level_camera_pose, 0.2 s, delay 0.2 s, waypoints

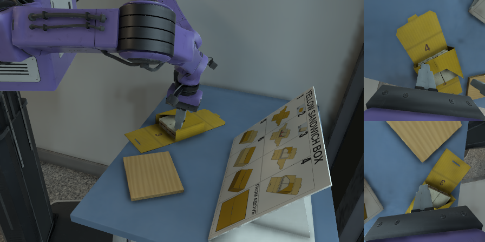R 18 510 802, -11 99 8, -96 -13 25, 0. L 47 517 958, 6 99 -10, -5 -10 -99, 0. Base. Camera 592, 3 53 85, 100 -5 0
R505628450489599508404487525000 L512629489506599490495490401000 B500500500

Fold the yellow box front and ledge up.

R489630447493600503401493489000 L515629488505600495461497408000
